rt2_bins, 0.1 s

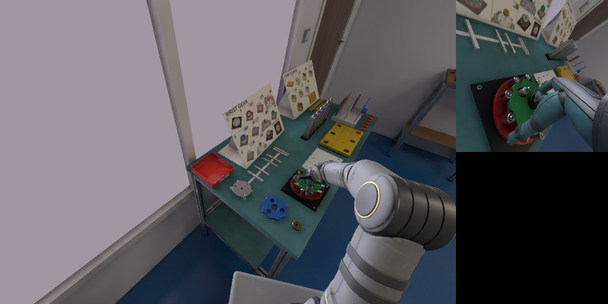R 548 -60 858, -4 -4 -100, 99 -12 -3, 76, tips 13 -12 103, 17 35 54, 4 119 95. Base. Camera 21 175 1482, 72 15 -68, 20 -98 0

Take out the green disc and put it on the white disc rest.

0 128 128 128 128 128 128 14 128 128 128 128 128 128 128 128 128 128 128 128
